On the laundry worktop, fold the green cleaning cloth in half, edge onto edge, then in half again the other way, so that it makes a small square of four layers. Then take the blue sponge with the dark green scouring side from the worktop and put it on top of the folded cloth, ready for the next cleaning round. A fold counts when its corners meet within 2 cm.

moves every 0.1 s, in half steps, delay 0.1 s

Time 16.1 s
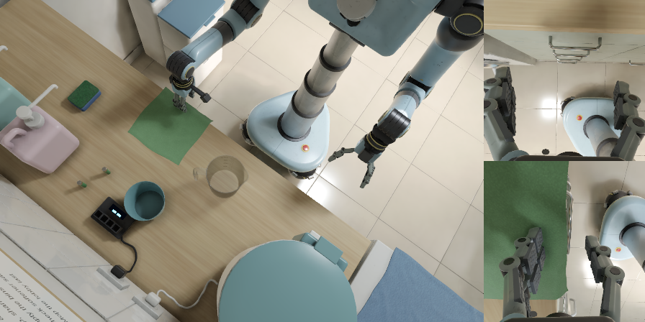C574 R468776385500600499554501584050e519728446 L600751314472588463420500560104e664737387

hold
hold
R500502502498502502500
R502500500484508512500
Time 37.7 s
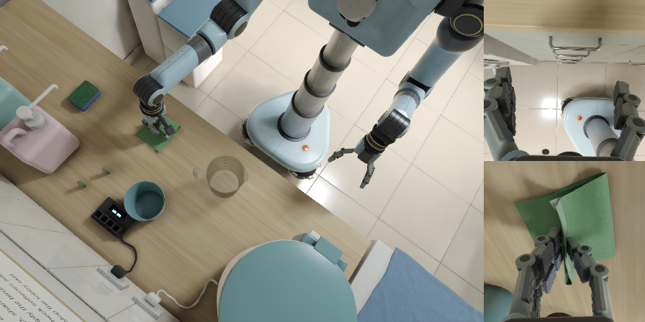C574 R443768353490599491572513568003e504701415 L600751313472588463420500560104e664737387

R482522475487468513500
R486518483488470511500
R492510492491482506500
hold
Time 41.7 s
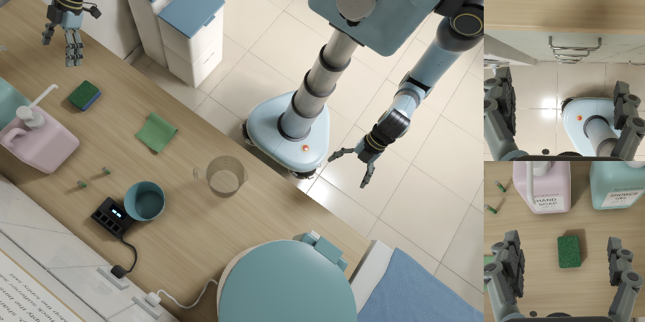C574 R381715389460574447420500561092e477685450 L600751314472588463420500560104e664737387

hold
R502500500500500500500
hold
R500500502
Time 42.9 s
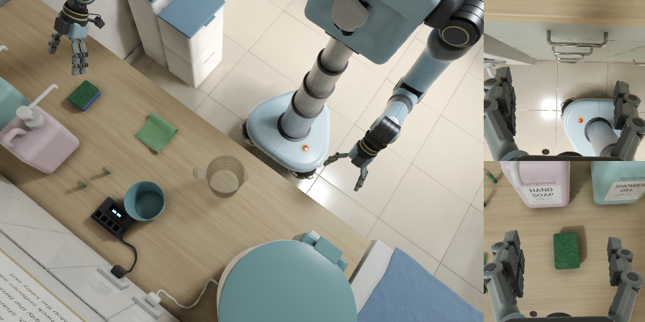C574 R381730389460574447420500561092e477698450 L600765313472588463420500560104e664750388

R500538502e498542500 L500540502e500540500
R502540502e498542500 L500540502e500540500
R502540500e500542500 L502540500e502540500
R500538500e498540500 L502538500e502540498
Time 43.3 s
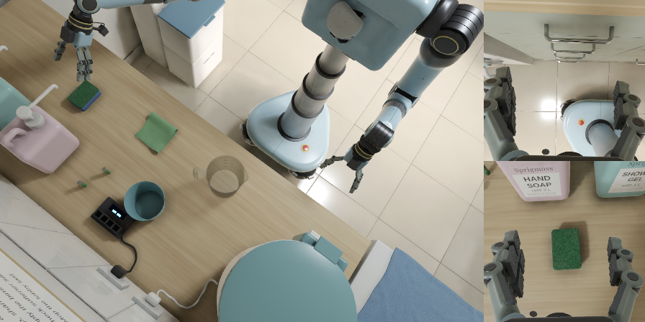C574 R381739389460575447420500561092e477707450 L600774314472588463420500560104e664758388

R500536500e498540500 L500538500e500540498
R500536502e498542500 L500538500e498540498
R500540502e498544502 L500540500e500540500
R500542500e498542500 L500540500e500540500
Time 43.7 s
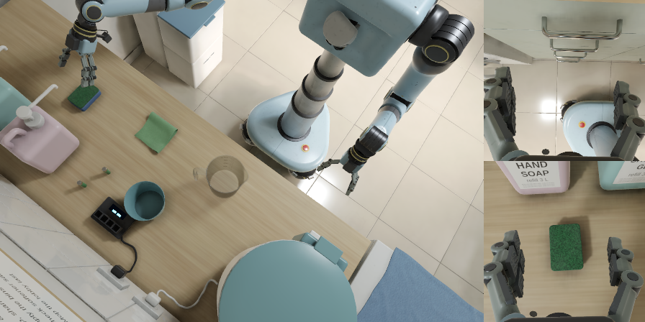C574 R381747389460575447420500561092e477717451 L600783313472588463420500560104e664767388

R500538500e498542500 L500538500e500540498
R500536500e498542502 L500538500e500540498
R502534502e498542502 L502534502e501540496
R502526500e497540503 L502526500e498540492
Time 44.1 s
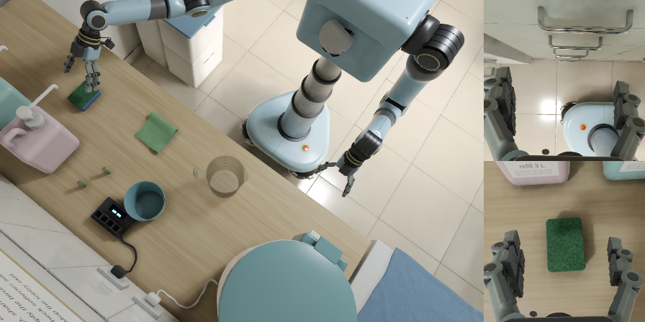C574 R381756389460575447420500561092e476726451 L600791314472588463420500560104e665776388

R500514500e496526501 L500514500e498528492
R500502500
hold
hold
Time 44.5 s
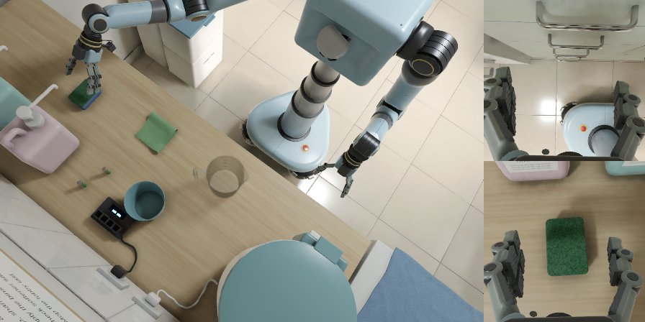C574 R381757389459574447420500561092e476729451 L600793313472588462420500560104e664780387

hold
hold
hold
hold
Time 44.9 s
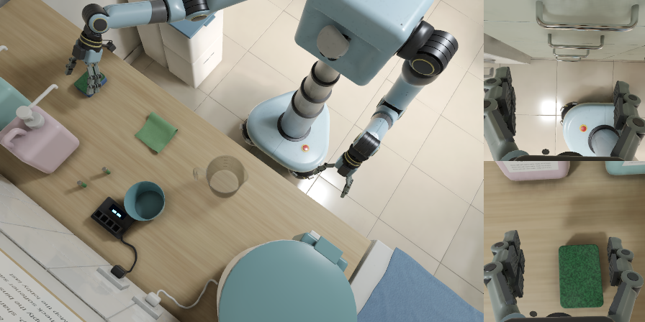C574 R381758389459574447420500561092e476729451 L600793313472588463420500560104e664780387

R506502519500498500500
R513506538
R516510554500498500500
R516514552500496500500
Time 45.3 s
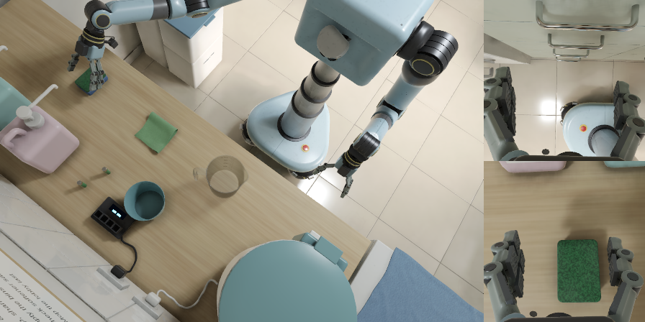C574 R383759396460574447420500560092e477733460 L600793314472588463420500560104e664780387

R504524526
R493536497
R488546482
R488548484500500500492
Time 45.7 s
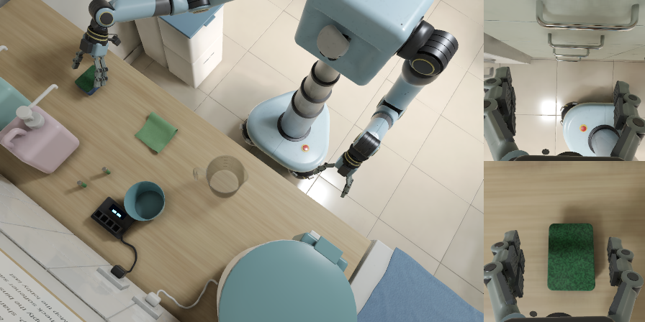C574 R383766397461574446419500558092e477734460 L600793313472588463420500560104e664780387

R492538492
R497522497
R500508498
hold
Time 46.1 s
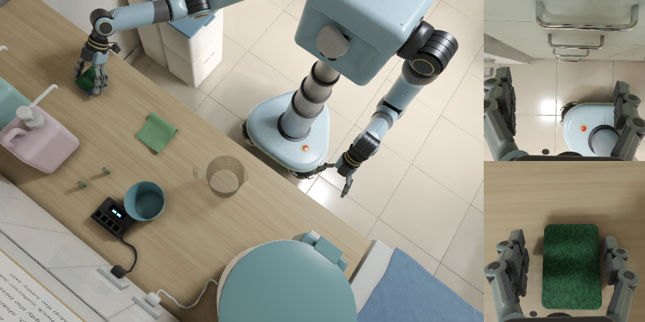C574 R382772396461574446419500558084e478734457 L600793314472588463420500560104e664780387

R500500500
R500500502500500500460
R500500500500500500460
R500498500500500500460
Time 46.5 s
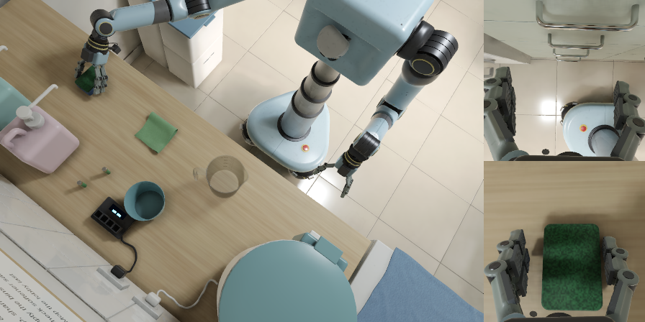C574 R382772396461574446419500558074e478734457 L600793314472588463420500560104e664780387

hold
hold
hold
hold
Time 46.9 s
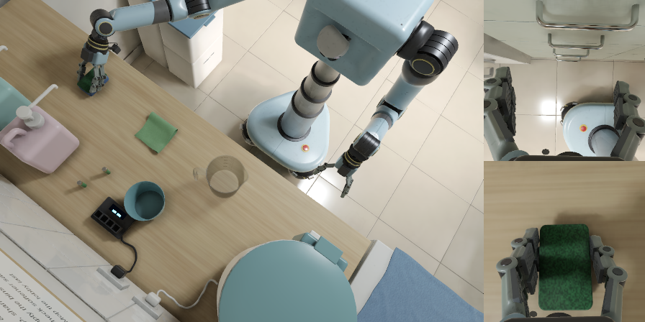C574 R382772396461574446419500558053e478734457 L600793314472588463420500560104e664780387

R502490500
R500478500
R500460502
R500454502
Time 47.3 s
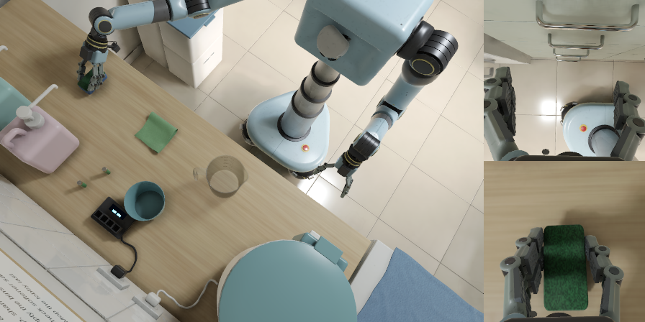C574 R382767396461574446419500558047e477733458 L600793314472588463420500560104e664780387

R500468502
R500488500500500500495
hold
hold
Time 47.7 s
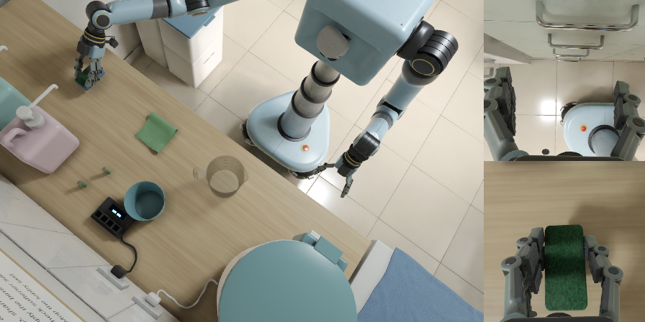C574 R382763396461575446419500559045e477732458 L600793314472588463420500560104e664780387

hold
R500500500500500500507
hold
hold
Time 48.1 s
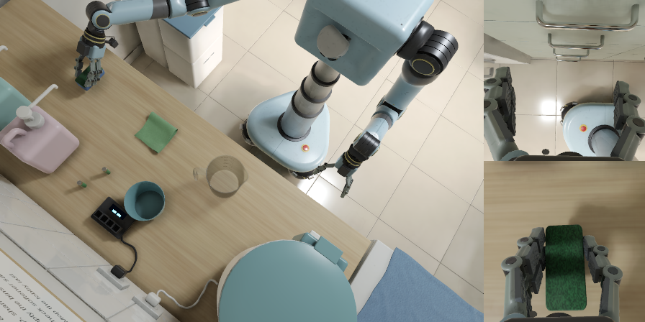C574 R382763396461575446419500559044e477732458 L600793314472588463420500560104e664780387

hold
R525488484
R551480464
R575476449
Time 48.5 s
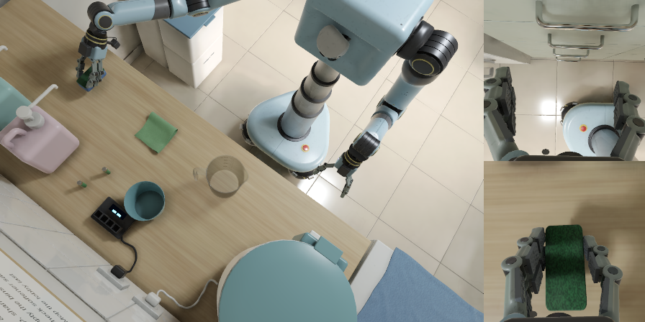C574 R387761393460574446419499559044e478735460 L600793314472588463420500560104e664780387

R587476438
R594484434
R598490431
R598494431
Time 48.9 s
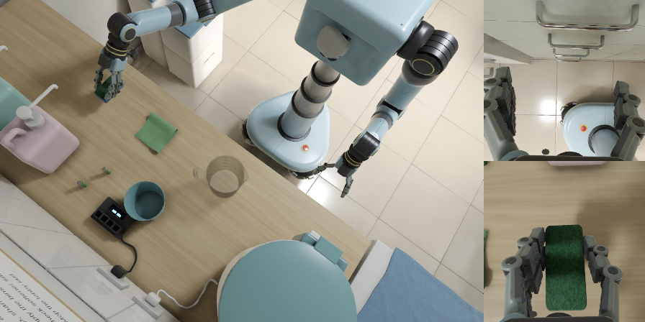C574 R406757379460574446419499559044e484744459 L600793314472588463420500560104e664780387

R597498429
R597502429
R598506431500500498500
R594516434
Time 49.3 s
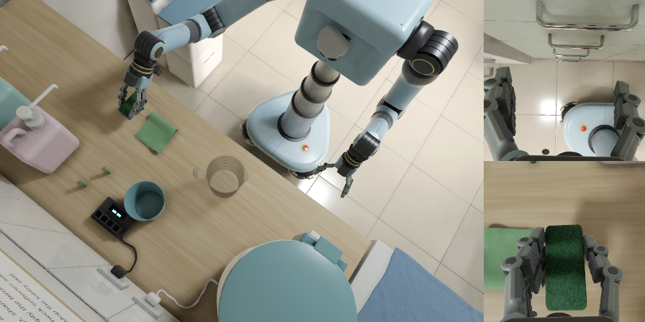C574 R427758364460574446419500559044e493754449 L600793313472588463420500560104e664780387

R587526438
R563532453
R537530473
R516520490
